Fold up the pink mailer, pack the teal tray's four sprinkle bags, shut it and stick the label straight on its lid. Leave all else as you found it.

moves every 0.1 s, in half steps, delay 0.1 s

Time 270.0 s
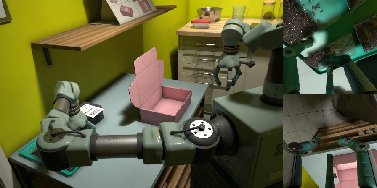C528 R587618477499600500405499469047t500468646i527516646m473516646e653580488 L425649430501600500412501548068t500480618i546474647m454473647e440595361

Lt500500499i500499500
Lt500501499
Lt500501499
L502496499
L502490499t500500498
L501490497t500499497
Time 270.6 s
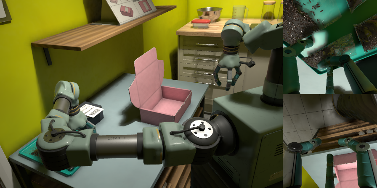C528 R587618477500600500405499469047t500468646i527516646m473516646e653580488 L425649430501600500412501548068t500480614i546474647m454473647e440595361

L497490492
L496494486t500499498
L496496486
L498498489
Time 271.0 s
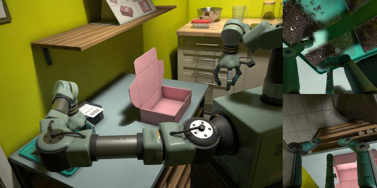C528 R587618477499600500405499469047t500468646i527516646m473516646e653580488 L424648429501600500412501548069t500479612i546473647m453473647e440595361

Lt500500501
hold
Lt500500502
Lt500500501
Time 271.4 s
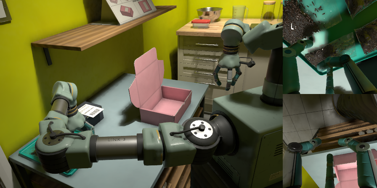C528 R587618477499600500405499469047t500468646i527516646m473516646e653580488 L424648428501600500412501548069t500479613i546473647m453473647e440595360

Lt500500498
L505496504t500501499
L507498507t500501499
L504502507t500500498
L504508502
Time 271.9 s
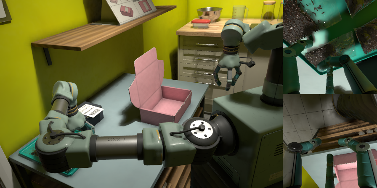C528 R587618477499600500405499469047t500468646i527516646m473516646e653580488 L424649429501600500412501548069t500479612i546473647m454473647e440595360

L502506499
hold
Lt500500501
hold
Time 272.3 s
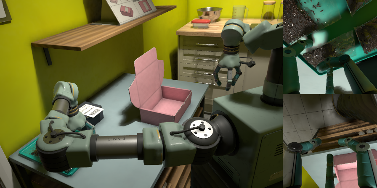C528 R587618477499600500405499469047t500468646i527516646m473516646e653580488 L424649429501600500412501548069t500479611i546473646m454473647e440596361

hold
L501500497t500500501
L502496496t500500502
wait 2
Lt500500498
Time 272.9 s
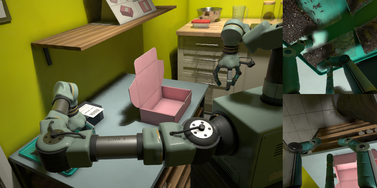C528 R587618477500600500405499469047t500468646i527516646m473516646e653580488 L424649429501600500412501548069t500479613i546473647m453473647e440596360

Lt500501499
Lt500501499
Lt500500498i491505500m509505500
Li493504501m501501500
Lt500500499i494504501m509505500
Li495503501m506504500
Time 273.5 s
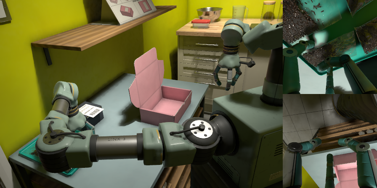C528 R587618477499600500405499469047t500468646i527516646m473516646e653580488 L424649429501600500412501548062t500479610i541476647m457475647e440596360

Lt500500501i495503501m507504501
Li494503501m506503501
Lt500500501m507502501
Lt500500501m508502500
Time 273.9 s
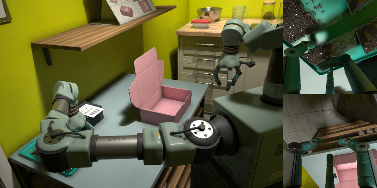C528 R587618477499600500405499469047t500468646i527516646m473516646e653580488 L424649429501600500412501548058t500479610i540478648m461479648e440595360

Lt500500502m506501500
Li497501501m504501500
Lt500499502
Li498501501
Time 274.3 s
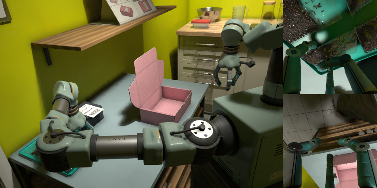C528 R587618477499600500405499469047t500468646i527516646m473516646e653580488 L425649429501600500412501548055t500479612i538479649m464479649e440595360

Lt500500498
Lt500501499i499500500
hold
L501494497
L501488494
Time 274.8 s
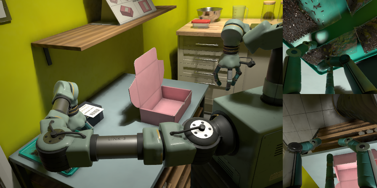C528 R587618477499600500405499469047t500468646i527516646m473516646e653580488 L424649429501600500412501548055t500479612i538478649m464479649e440595361

L501476497t500500499
L503468501i497501500
L504472502t500499500i496502500m505501500
L503484501i495502501
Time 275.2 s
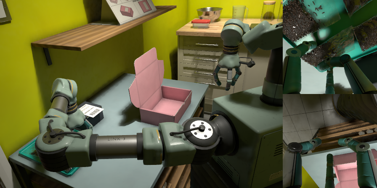C528 R587618477500600500405499469047t500468646i527516646m473516646e653580488 L424645429501600500412501548054t500479611i538479649m464480649e440595360

Lm506501500
Lt500500502
hold
L503492498
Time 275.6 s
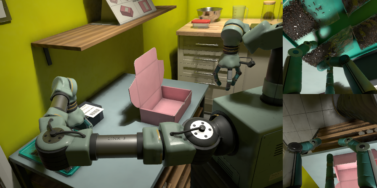C528 R587618477499600500405499469047t500468646i527516646m473516646e653580488 L424644429501600500412501548054t500479613i538479650m464480650e440594361

L505476497
L509454496
L514434496
L522426493e503470505
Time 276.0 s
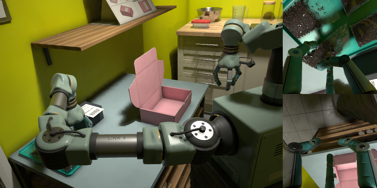C528 R587618477500600500405499469047t500468646i527516646m473516646e653580488 L425640429501600500412500548054t500479614i537480650m464480650e440593361

L536434489501500502500
L549446487503500505500
L565460486503500508500
L581466485503500508500
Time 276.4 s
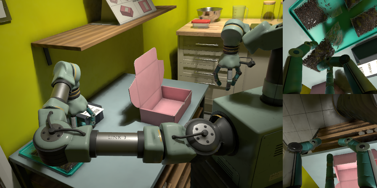C528 R587618477499600500405499469047t500468646i527516646m473516646e653580488 L431629427499600502412498548052t500479614i536480650m465480650e440590359

L595470481503500508500
L606472479504500507500
L605476482503500505500
L599480488503500505500
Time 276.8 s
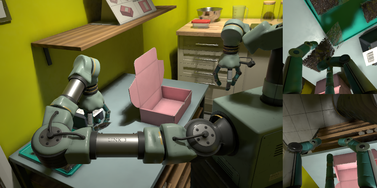C528 R587618477499600500405499469047t500468646i527516646m473516646e653580488 L448624424493600504413492548052t500479614i536480650m465480650e441589357

L596484497503500505500
L595486503503500505500
L595488510503500505500
L595486517503500505500
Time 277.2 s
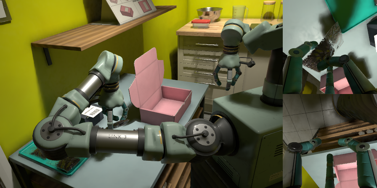C528 R587618477500600500405499469047t500468646i527516646m473516646e653580488 L465621424489599506413488548052t500479614i536480650m466480650e441586361

L592488528503500505500
L589490538503500505500
L584490545503500505500e521462601
L582490552503502505500
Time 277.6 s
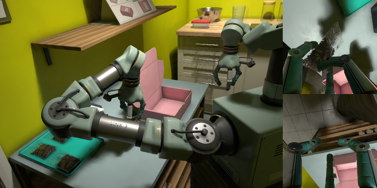C528 R587618477500600500405499469047t500468646i527516646m473516646e653580488 L481620429485599508413483547052t500479614i536480650m466480650e442581375

L573490557503500505500
L564494561502500503500
L556494568
L554494575
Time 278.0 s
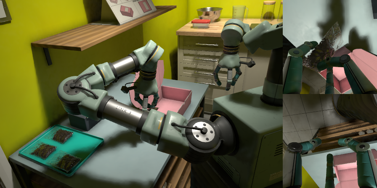C528 R587618477499600500405499469047t500468646i527516646m473516646e653580488 L494619440482598509414480547052t500479614i536480650m466480650e447574393

L553498582
L551502586
L552506588
L551506586
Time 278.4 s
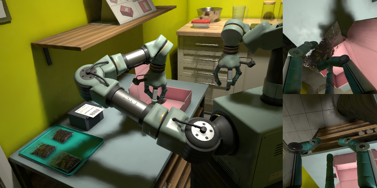C528 R587618477499600500405499469047t500468646i527516646m473516646e653580488 L503619455482598509414480547052t500479614i536480650m466480650e455572410

L553504585
L553500585
L553498582
L549498578
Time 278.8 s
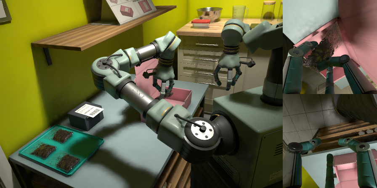C528 R587618477499600500405499469047t500468646i527516646m473516646e653580488 L512620471482598509414480547052t500479614i536480650m466480650e466572424

L545500573
L540504569
L535516565
L532534560
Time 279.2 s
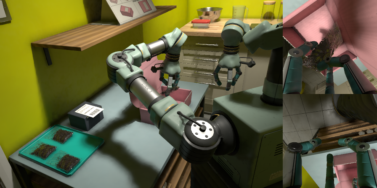C528 R587618477499600500405499469047t500468646i527516646m473516646e653580488 L521621487482598509414480547052t500478614i536480650m466480650e479571436

L525558546
L517576530
L509586513
L504588507
